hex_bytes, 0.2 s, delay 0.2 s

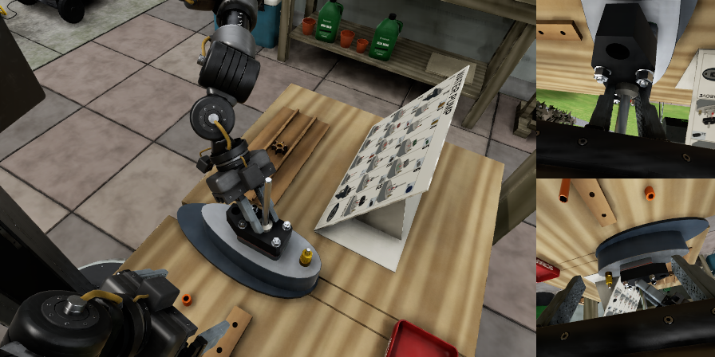R -87 477 160, 35 81 47, -80 0 60, 110. L 20 526 327, 46 74 -49, 73 0 68, 26. Base. Camera 1468, 4 77 63, 100 -5 0

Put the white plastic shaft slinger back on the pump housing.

80080080080080080000D7EC8007ED800800800FFF800800800
